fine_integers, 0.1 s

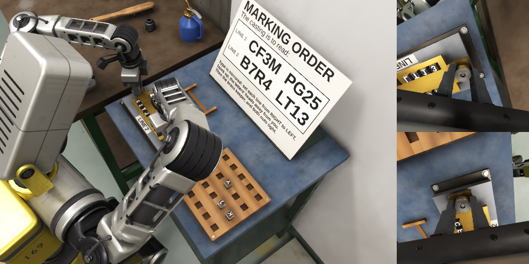R 383 -69 53, 1 0 -100, -96 30 -1, 25. L 435 148 50, 0 -1 -100, 76 65 -1, 26. Base. Camera 52 -487 912, 38 37 -85, 67 -74 -2
38291,-6917,5288,-18613,25231,-37,2550,43540,14816,5030,13126,28528,-102,2570,0,0,0

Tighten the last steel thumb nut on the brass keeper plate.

38290,-6914,5388,-18632,25204,-21,5,43539,14817,5030,13068,28547,-105,1,-14,-3,-3
